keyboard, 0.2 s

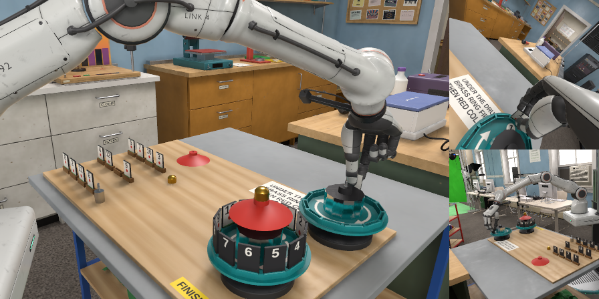R 309 339 779, 3 100 6, 53 -7 85, 16, tips 21 48 177, 33 85 178, 9 85 178, -13 56 91, -31 55 83. Base. Camera 465, 1 34 94, 100 -2 0

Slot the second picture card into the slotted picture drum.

> a7 r24 w4 ring -1 1 1 little 1 -1 1
